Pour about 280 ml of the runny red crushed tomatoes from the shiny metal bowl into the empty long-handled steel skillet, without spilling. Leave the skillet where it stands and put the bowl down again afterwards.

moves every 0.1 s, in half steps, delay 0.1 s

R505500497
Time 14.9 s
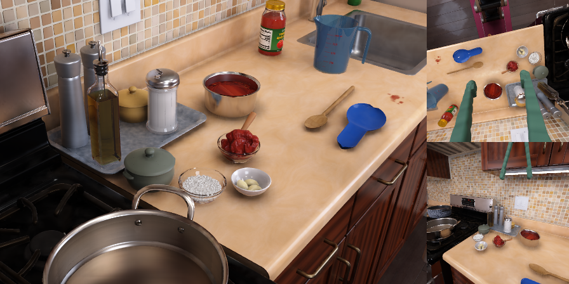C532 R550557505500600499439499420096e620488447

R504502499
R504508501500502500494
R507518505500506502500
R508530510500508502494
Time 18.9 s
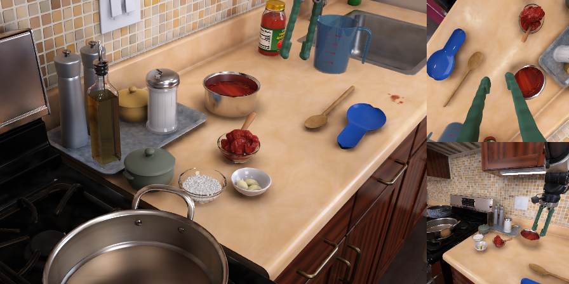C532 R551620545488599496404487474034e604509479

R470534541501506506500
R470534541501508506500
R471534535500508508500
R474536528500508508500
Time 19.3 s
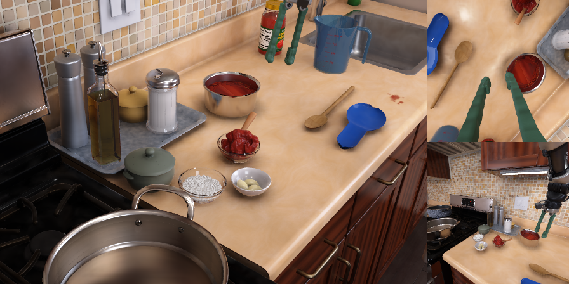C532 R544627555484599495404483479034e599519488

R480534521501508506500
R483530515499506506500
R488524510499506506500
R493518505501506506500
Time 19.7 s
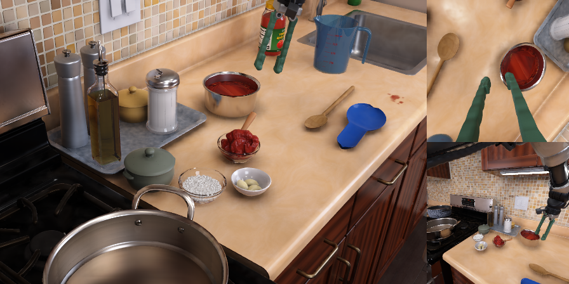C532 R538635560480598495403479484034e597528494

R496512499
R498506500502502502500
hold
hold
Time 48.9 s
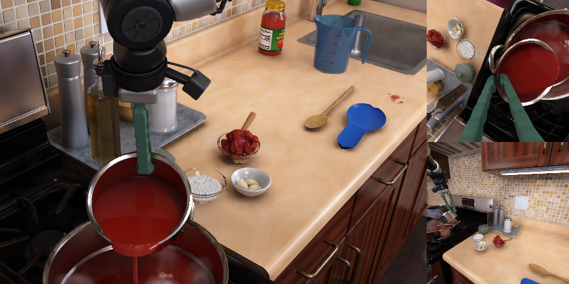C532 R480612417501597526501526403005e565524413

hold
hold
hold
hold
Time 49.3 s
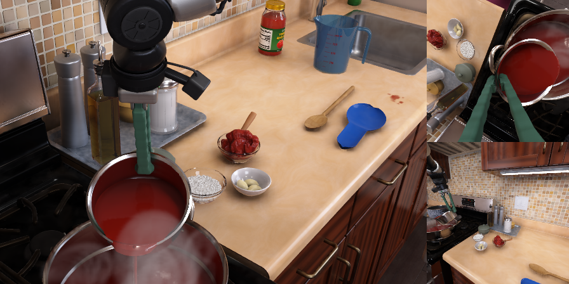C532 R480612417501597526501526403004e565524412

R507496497
hold
hold
hold
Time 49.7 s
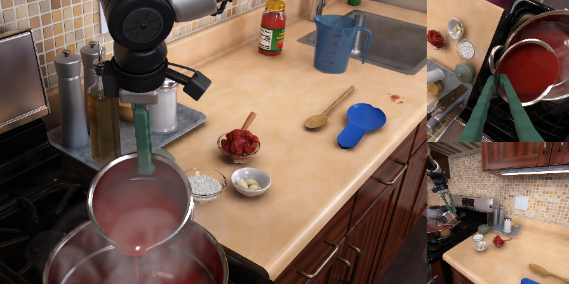C532 R480612417501597526501526403004e565524412

hold
hold
hold
hold
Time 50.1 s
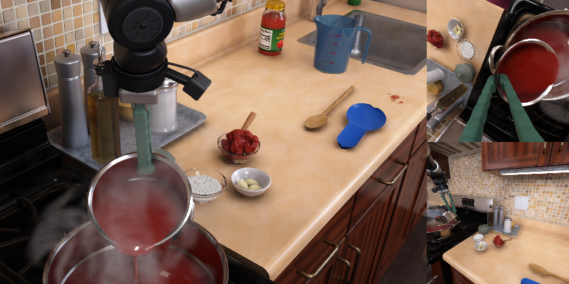C532 R480612417501597526501526403004e565524412

hold
hold
hold
hold
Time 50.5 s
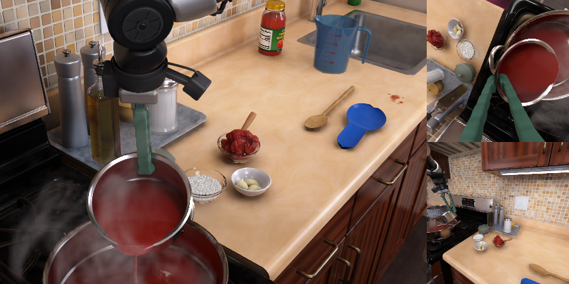C532 R480612417501597526501526403004e565524412

hold
hold
hold
hold
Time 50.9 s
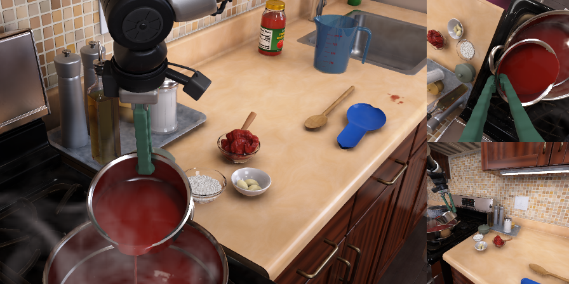C532 R480612417501597526501526403004e565524412

hold
hold
hold
hold
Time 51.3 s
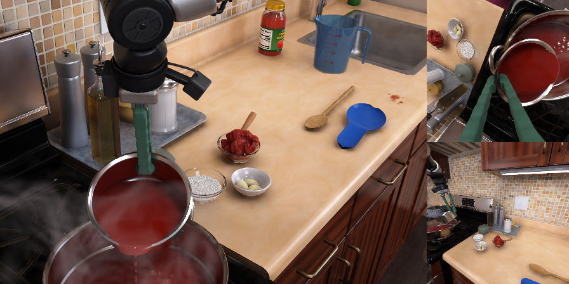C532 R480612417501597526501526403004e565524412

hold
hold
hold
hold
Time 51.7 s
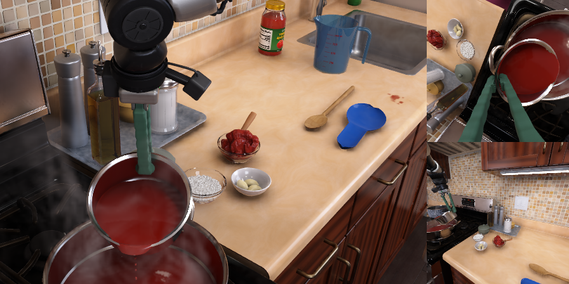C532 R480612417501597526501526403004e565524412

hold
hold
hold
hold
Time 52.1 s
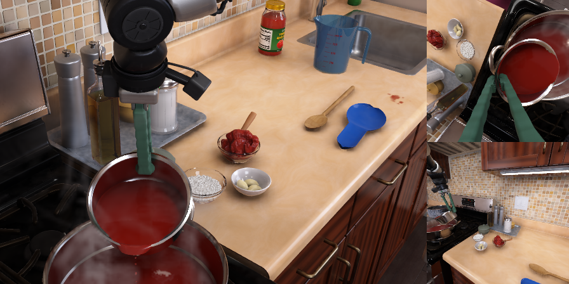C532 R480612417501597526501526403004e565524412

hold
hold
hold
hold
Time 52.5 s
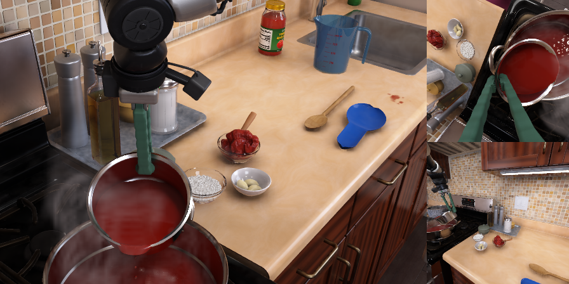C532 R480612417501597526501526403004e565524412

hold
hold
hold
hold
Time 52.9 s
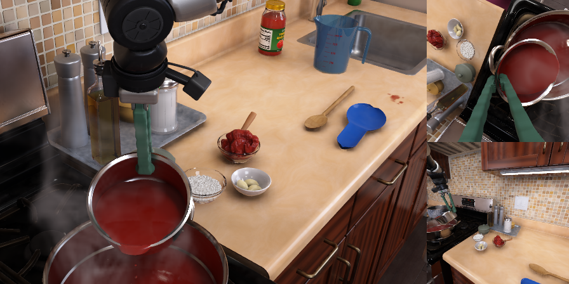C532 R480612417501597526501526403004e565524412

hold
hold
hold
hold
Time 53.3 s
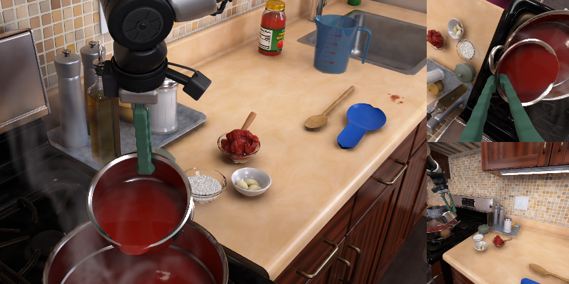C532 R480612417501597526501526403004e565524412

hold
hold
hold
hold
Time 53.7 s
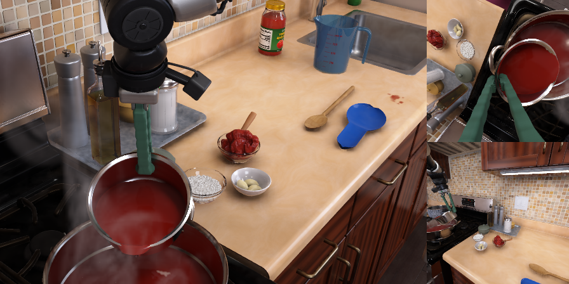C532 R480612417501597526501526403004e565524412

hold
hold
hold
hold
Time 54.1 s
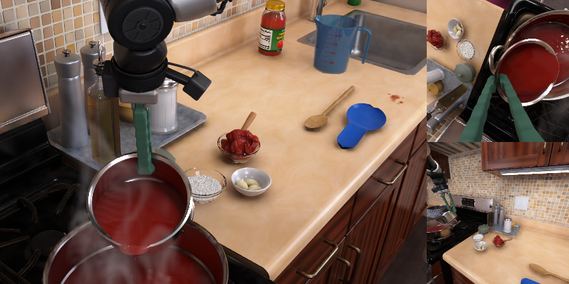C532 R480612417501597526501526403004e565524412

hold
hold
hold
hold
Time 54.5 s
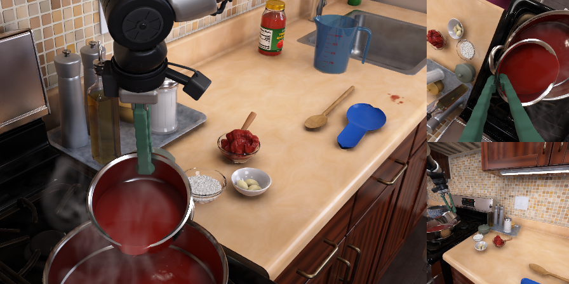C532 R480612417501597526501526403004e565524412

hold
hold
hold
hold
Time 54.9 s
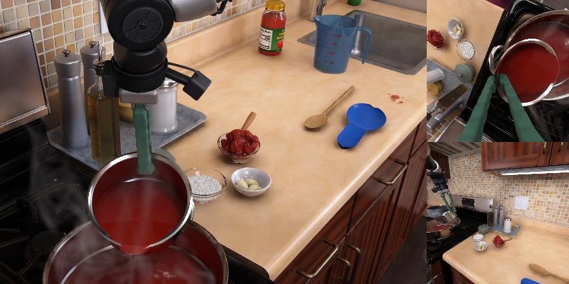C532 R480612417501597526501526403004e565524412

hold
hold
hold
hold
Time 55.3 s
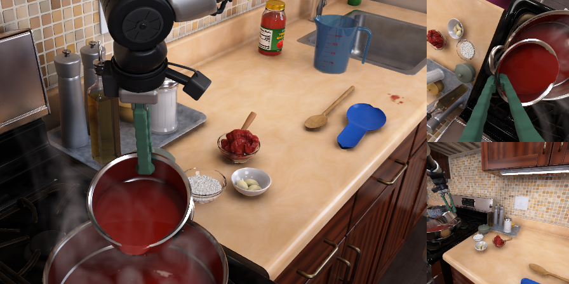C532 R480612417501597526501526403004e565524412

hold
hold
hold
hold
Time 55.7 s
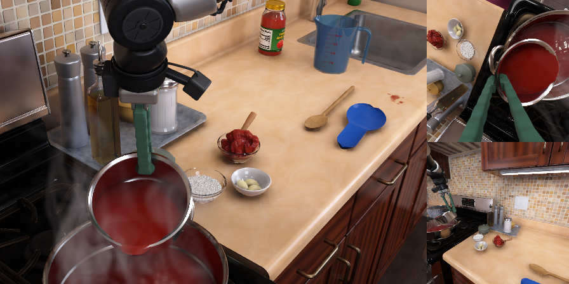C532 R480612417501597526501526403004e565524412

hold
hold
hold
hold
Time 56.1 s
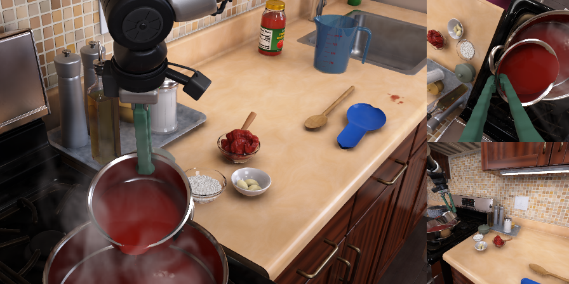C532 R480612417501597526501526403004e565524412

hold
hold
hold
hold
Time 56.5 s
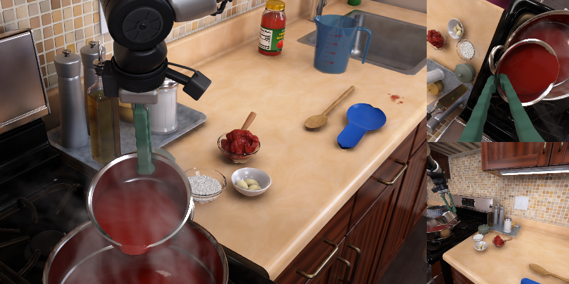C532 R480612417501597526501526403004e565524412

hold
hold
hold
hold
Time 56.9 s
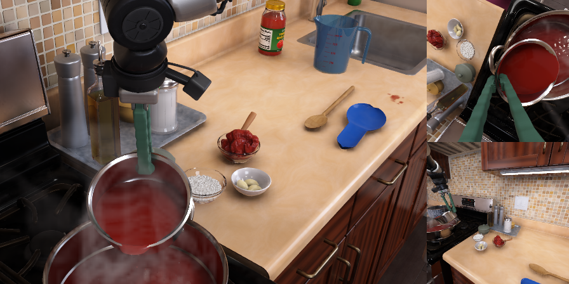C532 R480612417501597526501526403004e565524412

hold
hold
hold
hold
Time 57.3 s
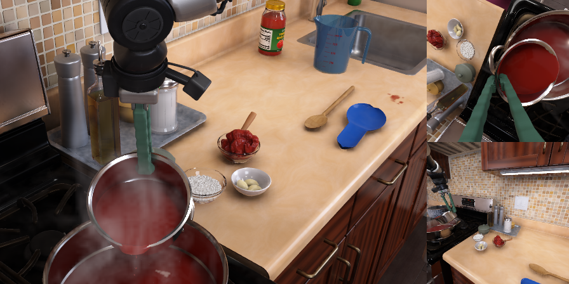C532 R480612417501597526501526403004e565524412

hold
hold
hold
hold
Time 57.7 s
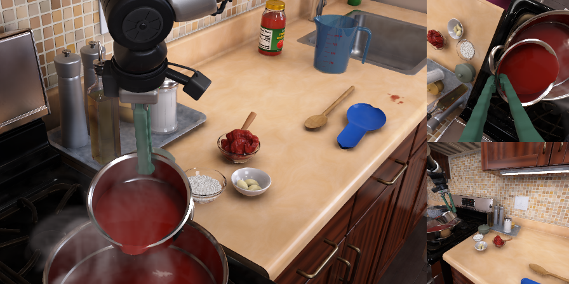C532 R480612417501597526501526403004e565524412

hold
hold
hold
hold
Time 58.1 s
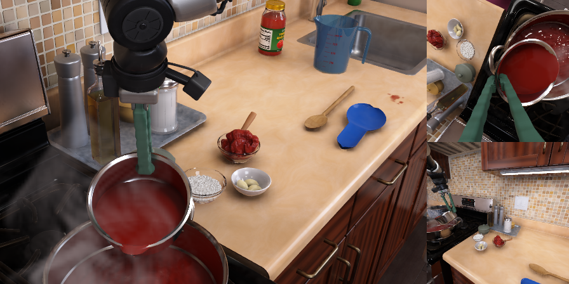C532 R480612417501597526501526403004e565524412

hold
hold
hold
hold
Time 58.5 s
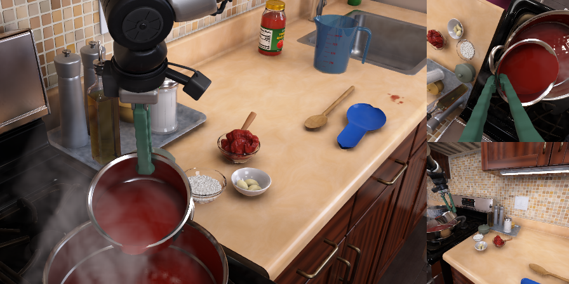C532 R480612417501597526501526403004e565524412

hold
hold
hold
hold
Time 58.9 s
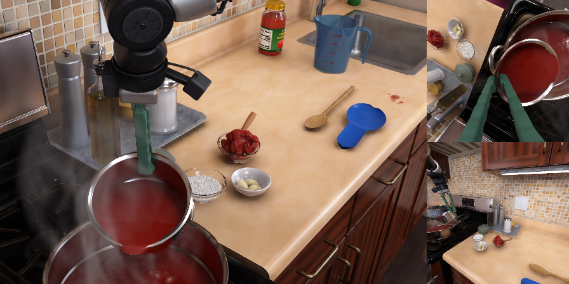C532 R480612417501597526501526403004e565524412

R506494499500500500500
hold
R505492497502500500500
hold
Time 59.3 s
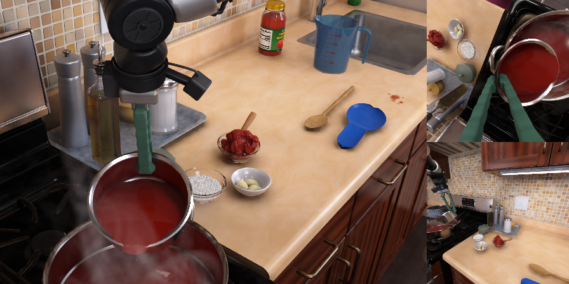C532 R480612417501596527501527404004e565524412

R505494495502500500500
R505494497502500500500
R505492497504500501500
R505492497504500501500
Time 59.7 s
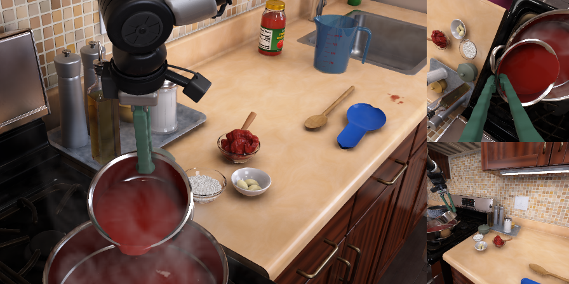C532 R480612417501595530501530405004e565524411

R505492495
R505492497502500500500
R505492497504500501500
R505494497504500501500
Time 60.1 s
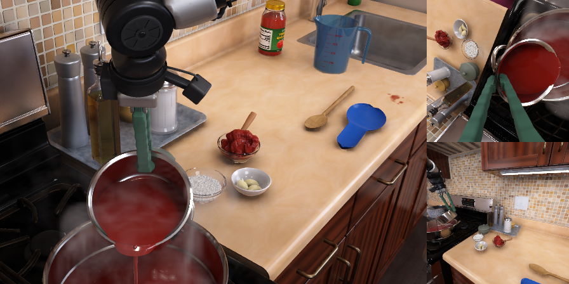C532 R480611417501594533501533406004e565525409

R505494495504498501500
R505492495504500501500
R505492495504500501500
R505494497504500501500
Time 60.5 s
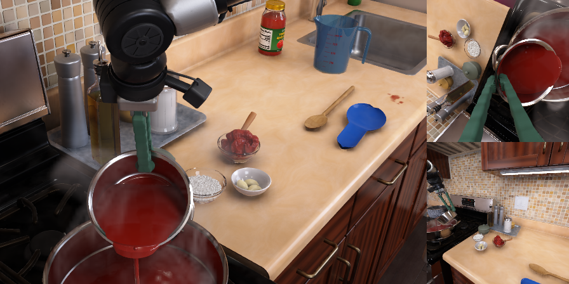C532 R480610416500593537501537407004e565525407

R505496497504500501500
R505494495504500501500
R505492495504500501500
R505492495
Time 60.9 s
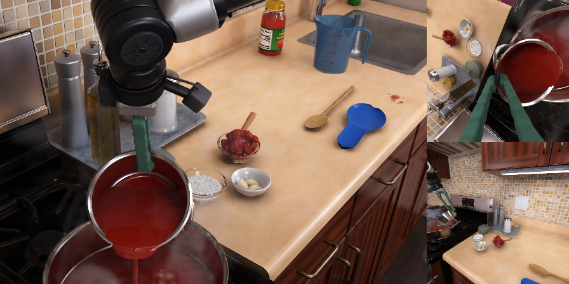C532 R480610416500591541501541409004e565526405

R505494497502500500500
R505494497504500501500
R505494497504500501500
R505494495502500500500
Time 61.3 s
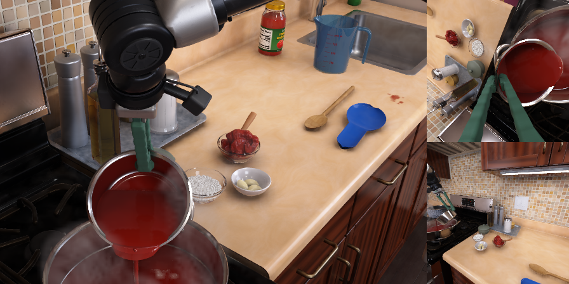C532 R480609416500590544501544410004e565527403

R505494497
R505494497502500500500
hold
hold
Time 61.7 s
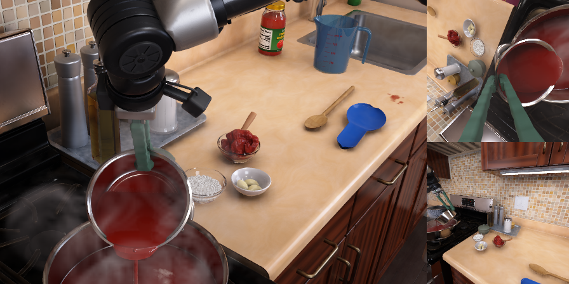C532 R480609415500589546501546411004e565528402

R506496499498500500500
hold
hold
hold
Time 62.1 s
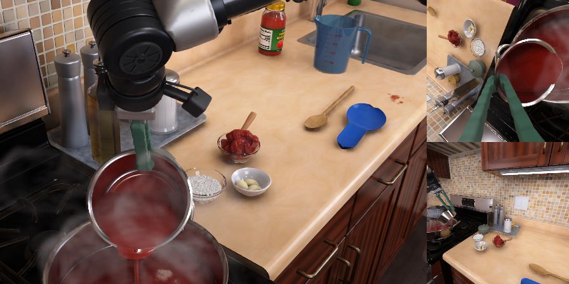C532 R480609415500589546501546411004e565528402

hold
hold
hold
hold
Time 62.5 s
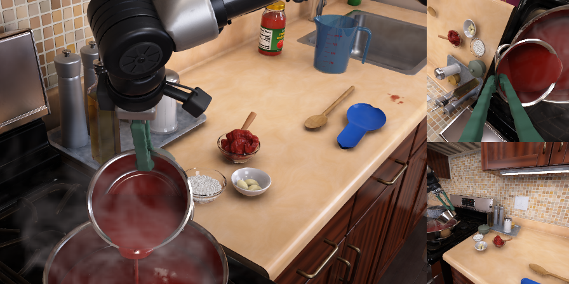C532 R480609415500589546501546411004e565528402

hold
hold
hold
hold
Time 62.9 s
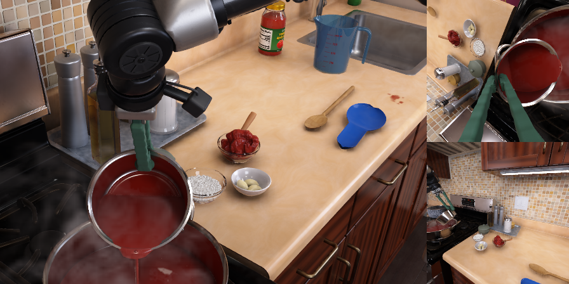C532 R480609415500589546501546411004e565528402

hold
hold
hold
hold
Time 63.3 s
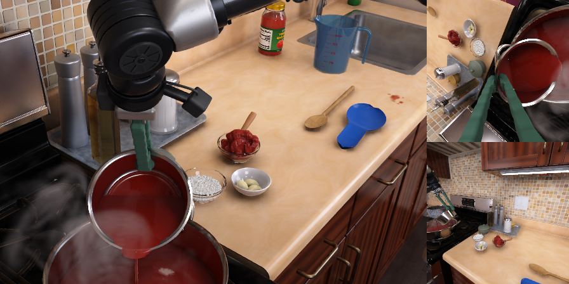C532 R480609415500589546501545411004e565528402

hold
hold
hold
hold
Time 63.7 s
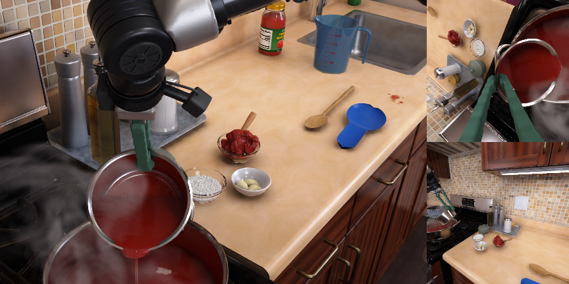C532 R480609415500589545501545411004e565528402

hold
hold
hold
hold
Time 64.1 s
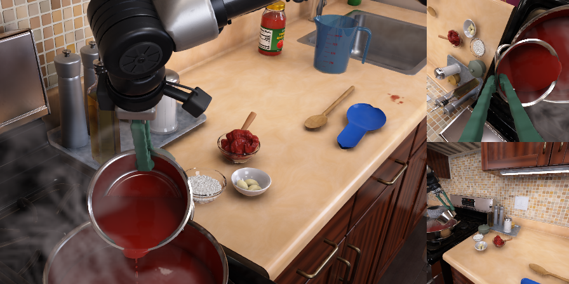C532 R480609415500589545501545411004e565528402

hold
hold
hold
hold
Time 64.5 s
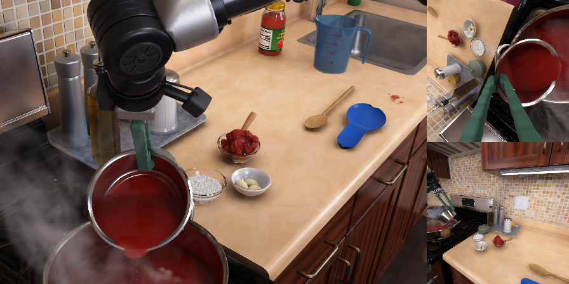C532 R480609415500589545501545411004e565528402

hold
hold
hold
hold
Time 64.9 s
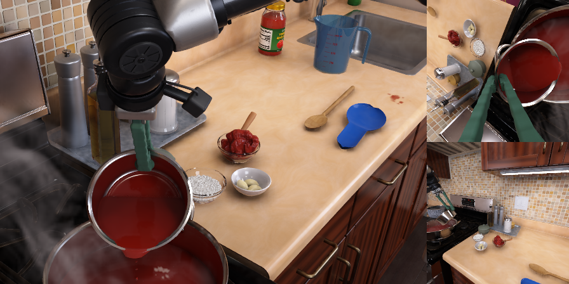C532 R480609415500589545501545411004e565528402

hold
hold
hold
hold
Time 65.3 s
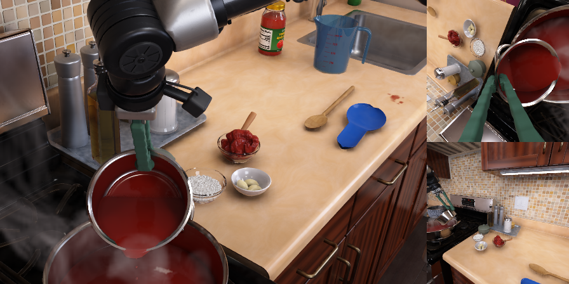C532 R480609415500589545501545411004e565528402

hold
hold
hold
hold
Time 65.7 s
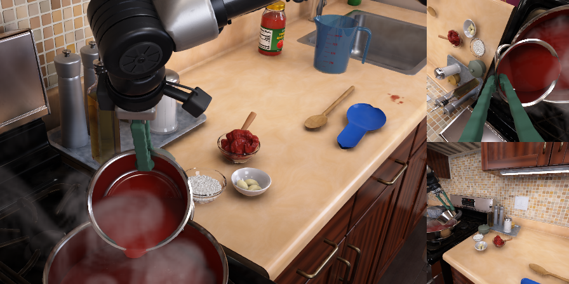C532 R480609415500589545501545411004e565528402

hold
hold
hold
hold
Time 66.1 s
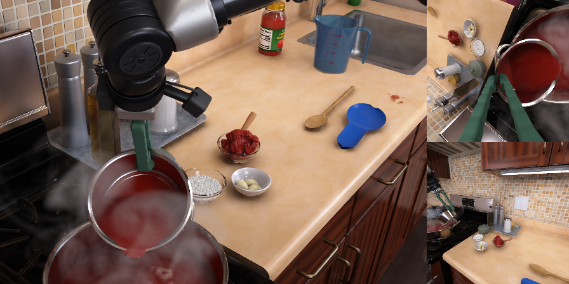C532 R480609415500589545501545411004e565528402

hold
hold
hold
hold
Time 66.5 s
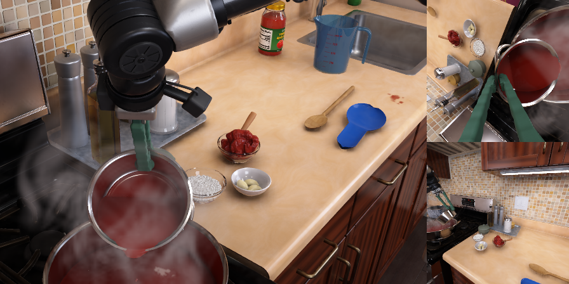C532 R480609415500589545501545411004e565528402

hold
hold
hold
hold
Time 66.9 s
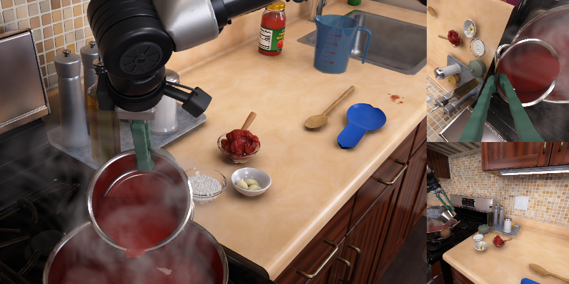C532 R480609415500589545501545411004e565528402

hold
hold
hold
hold
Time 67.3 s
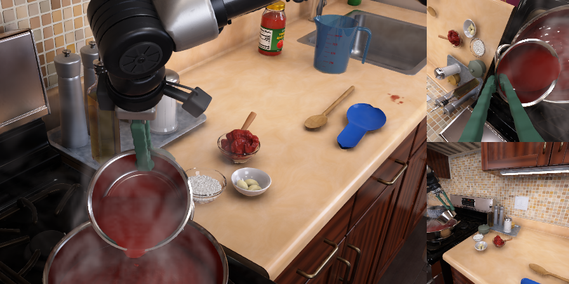C532 R480609415500589545501545411004e565528402

hold
hold
hold
hold
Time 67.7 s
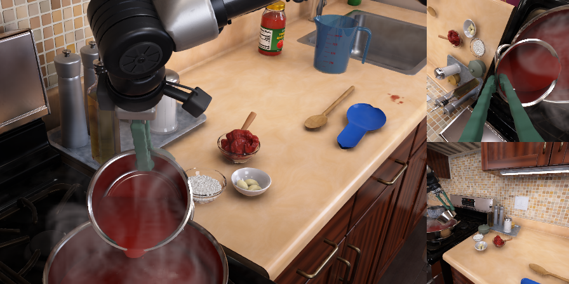C532 R480609415500589545501545411004e565528402

hold
hold
hold
hold
